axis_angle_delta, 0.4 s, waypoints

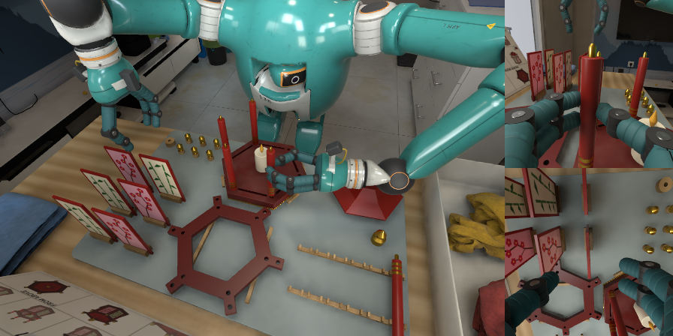R 552 -177 1020, 0 0 -100, -100 0 0, 60, tips 0 -39 145, 12 38 147, -12 38 147. L 494 86 927, 14 -99 -5, -99 -14 0, 11, tips 0 15 144, 12 -14 146, -12 -14 146. Base. Camera 848 190 1340, -62 -27 -74, -33 94 -7

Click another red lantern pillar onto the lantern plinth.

right position: 0.0 0.0 0.0; gripper: 6.0; thumb: 0.0 0.0 0.0; index: 0.0 0.0 0.0; middle: 0.0 0.0 0.0
left position: 0.0 0.0 -0.3; gripper: 0.0; thumb: 0.0 -2.5 -1.3; index: 0.0 2.0 -0.9; middle: 0.0 2.0 -0.9
base: 0.0 0.0 0.0
